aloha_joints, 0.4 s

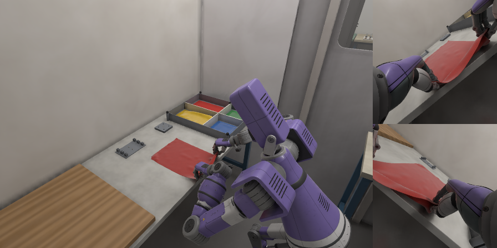R joints 80 74 -65 140 -158 60 -112, 473 -196 841, 27 5 -96, 95 17 27, 0, tips 16 43 123, 21 55 125, 4 50 125, -13 48 121. L joints 71 31 -63 138 2 -96 61, 451 22 839, 29 -6 -95, -94 18 -30, 0, tips 13 -41 125, 20 -50 125, 4 -51 126, -13 -47 121. Torso joints 327. Base. Camera -65 814 1760, 52 -68 -52, -80 -60 -2
[1.234, 0.535, -1.095, 2.415, 0.034, -1.674, 1.059, 0.00, 0.013, -0.041, 0.125, 0.020, -0.050, 0.125, 0.004, -0.051, 0.126, -0.013, -0.047, 0.121, 1.393, 1.283, -1.143, 2.438, -2.766, 1.050, -1.953, 0.00, 0.016, 0.043, 0.123, 0.021, 0.055, 0.125, 0.004, 0.050, 0.125, -0.013, 0.048, 0.121, 0.327, 0.000, 0.000, 0.000]

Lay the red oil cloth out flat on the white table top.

[1.217, 0.542, -1.106, 2.411, 0.014, -1.658, 1.064, 0.00, 0.017, -0.063, 0.116, 0.019, -0.037, 0.120, 0.005, -0.043, 0.122, -0.013, -0.046, 0.121, 1.370, 1.282, -1.151, 2.464, -2.785, 1.105, -1.917, 0.00, 0.017, 0.058, 0.117, 0.020, 0.045, 0.121, 0.005, 0.045, 0.123, -0.013, 0.048, 0.121, 0.327, 0.000, 0.000, 0.000]
